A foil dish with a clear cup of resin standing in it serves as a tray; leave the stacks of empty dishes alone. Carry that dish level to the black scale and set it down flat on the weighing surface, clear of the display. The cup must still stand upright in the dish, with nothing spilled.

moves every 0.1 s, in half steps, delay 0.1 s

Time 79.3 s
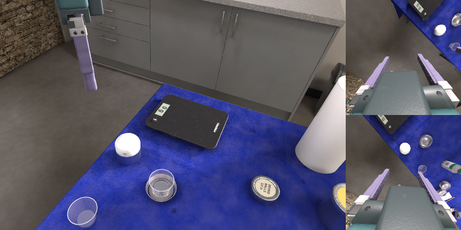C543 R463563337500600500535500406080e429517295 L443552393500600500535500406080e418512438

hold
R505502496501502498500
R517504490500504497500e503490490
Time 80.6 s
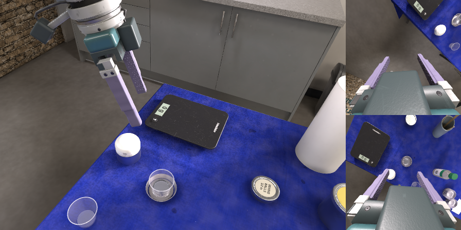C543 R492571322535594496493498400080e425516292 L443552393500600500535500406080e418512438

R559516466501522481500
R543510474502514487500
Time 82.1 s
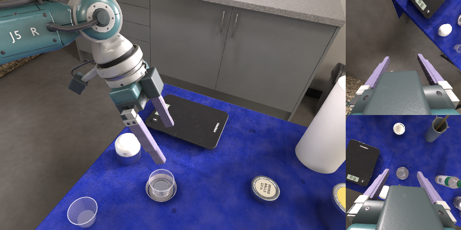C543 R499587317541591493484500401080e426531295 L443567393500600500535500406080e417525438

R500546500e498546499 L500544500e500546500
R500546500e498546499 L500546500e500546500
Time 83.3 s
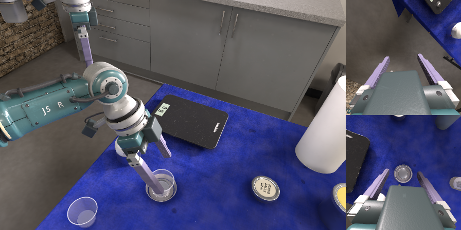C543 R499610317541591493484500401080e426555294 L443590393500600500535500406080e418550438

hold
hold
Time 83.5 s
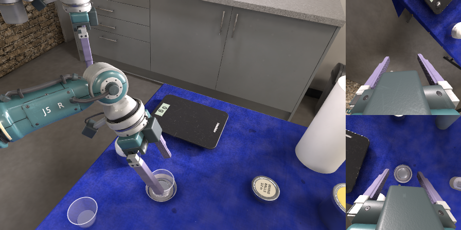C543 R499610317541591493484500401080e426555294 L443590393500600500535500406080e418549438

hold
R498510499
R496522499
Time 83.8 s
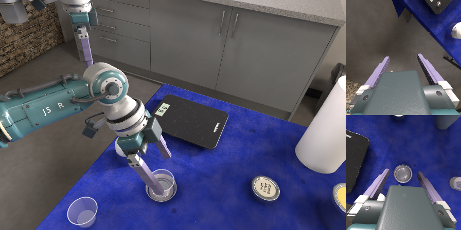C543 R499611317541591493484500401080e426555294 L443590393500600500535500406080e418549438

R494544498
R494558498
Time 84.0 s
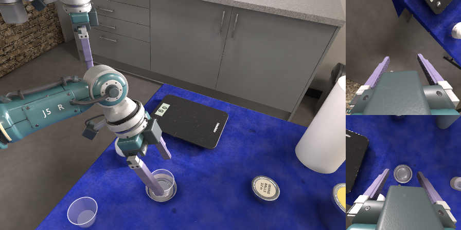C543 R499613317541591493484500401080e425556295 L443590393500600500535500406080e418549438

R497558498
R499546502
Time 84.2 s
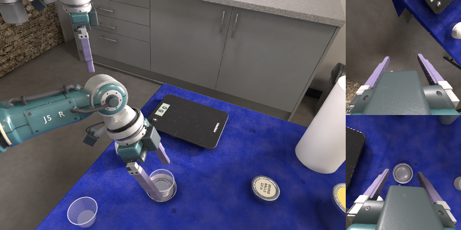C543 R498620317541591493484500401080e424558297 L443590393500600500535500406080e418549438

R502532501
R500524500
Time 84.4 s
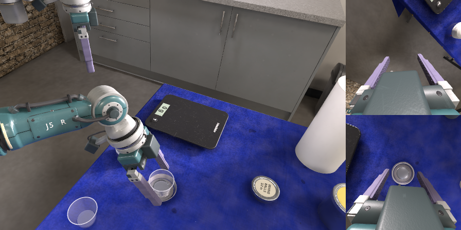C543 R498623317541591493484500401080e424559298 L443590393500600500535500406080e418549438

R501514498
R500506500
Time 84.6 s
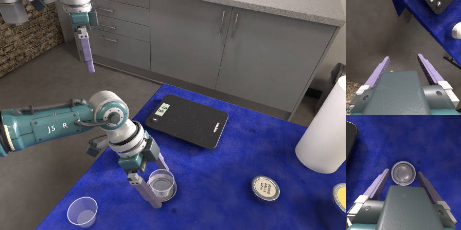C543 R498625317541591493484500401080e424559298 L443590393500600500535500406080e418549438

hold
R500500500501500498497
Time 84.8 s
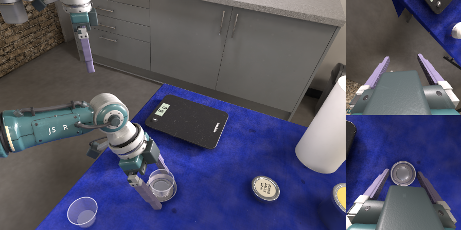C543 R499626317541591493484500401080e424559299 L443590393500600500535500406080e418549438

R500500500
hold
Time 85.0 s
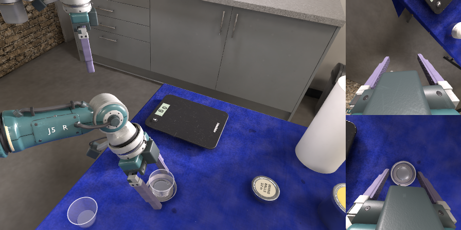C543 R499626317542591494484500401080e424559298 L443590393500600500535500406080e418549438

hold
hold
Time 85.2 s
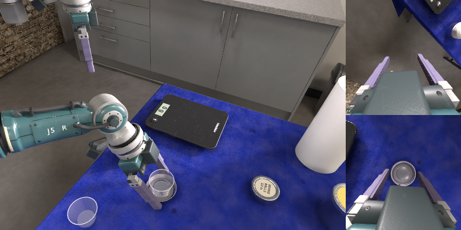C543 R499626317542591494484500401077e424559298 L443590393500600500535500406080e418550438

R500500500499500502497
hold
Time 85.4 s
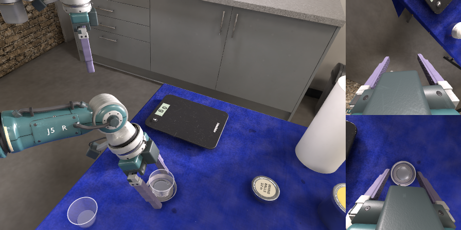C543 R499626317541591493484500401074e424559298 L443590393500600500535500406080e418550438

R500500500500500500497
hold
